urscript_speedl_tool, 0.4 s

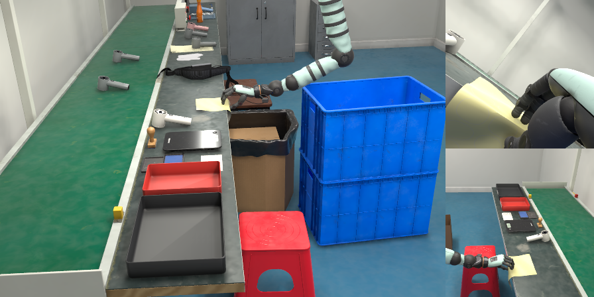R -10 795 2207, -71 70 0, -70 -71 0, 25, tips 15 27 124, 22 67 125, 5 67 125, -13 67 122, -32 68 109. Base. Camera 792, -2 42 91, 100 4 0

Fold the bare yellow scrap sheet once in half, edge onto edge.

speedl(in_tool([0.000, 0.002, -0.001, 0.08, 0.00, 0.00]), a=5)
rq_move(195)
set_thumb([0.000, 0.000, 0.000])
set_index([0.000, 0.000, 0.000])
set_middle([0.000, -0.003, 0.001])
set_ring([0.000, 0.000, 0.000])
set_little([0.000, 0.000, 0.000])
set_base([0.000, 0.000, 0.000])
